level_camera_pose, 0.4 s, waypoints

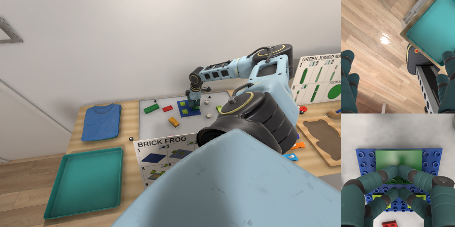R 138 637 523, 2 100 2, 18 1 -98, 0, tips 18 -6 128, 19 6 127, -19 6 129, -19 -6 129. L -528 308 -54, 0 100 0, 67 0 74, 112, tips 19 66 131, 19 -66 131, -19 -66 131, -19 66 131. Base. Head -48 55. Camera 677, 0 82 58, 100 0 0
R535659381502600502518501402000t500500500i500500500m500500500r500500500 L368577237500600500567500574112t500500500i500500500m500500500r500500500 B500500500 E500500

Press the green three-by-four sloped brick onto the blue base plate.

R534660380501600500518500402000t500505499i500490496m500488494r500512494
